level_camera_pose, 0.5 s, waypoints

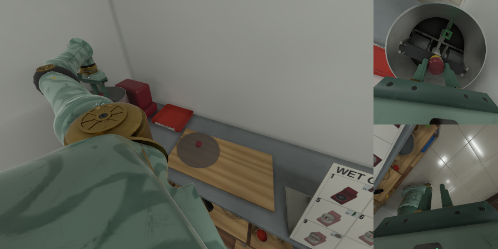R 540 453 -223, 0 100 0, 52 0 -85, 22. L -445 355 607, 1 100 0, -96 1 27, 39. Base. Head 64 43. Camera 599, 0 68 73, 100 0 0
R635613194500600500552500415022 L389589402501600500404501527039 B500500500 E500500

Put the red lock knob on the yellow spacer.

L389589402500600500480500598029
